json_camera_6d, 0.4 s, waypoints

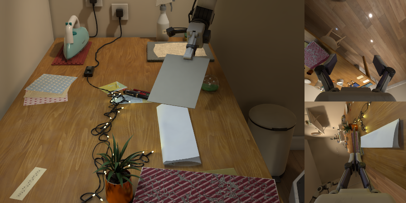R 114 -140 1138, -30 74 -61, 12 66 74, 1. L 596 8 549, 0 88 48, 72 33 -61, 96. Camera 1366, 0 -88 -48
{"right": {"position": [0.114, -0.140, 1.138], "rotation": [-0.947, -0.146, 0.285, 0.122, 0.659, 0.742], "gripper": 0.001}, "left": {"position": [0.596, 0.008, 0.549], "rotation": [0.696, -0.342, 0.631, 0.718, 0.330, -0.613], "gripper": 0.096}}

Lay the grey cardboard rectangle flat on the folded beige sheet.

{"right": {"position": [0.072, -0.135, 1.069], "rotation": [-0.999, 0.029, -0.037, -0.010, 0.648, 0.761], "gripper": 0.000}, "left": {"position": [0.596, 0.007, 0.549], "rotation": [0.696, -0.342, 0.631, 0.718, 0.331, -0.613], "gripper": 0.096}}
